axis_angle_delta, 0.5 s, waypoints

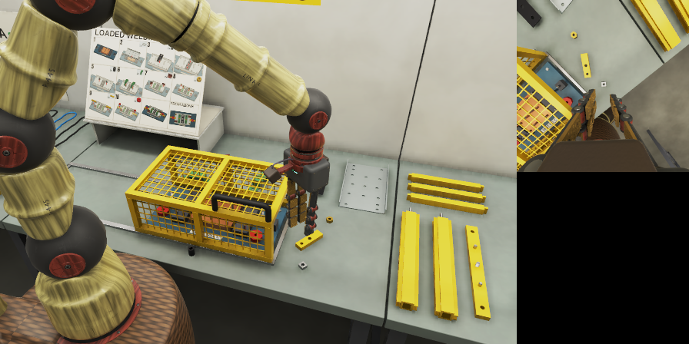R 297 -376 971, 1 -1 -100, -67 -74 0, 30. Camera -364 -461 1603, 77 22 -60, 25 -97 -2

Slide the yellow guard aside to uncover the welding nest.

position: -0.4 7.8 7.3; rotation: 0.03 0.01 -1.00 29.3; gripper: 4.0
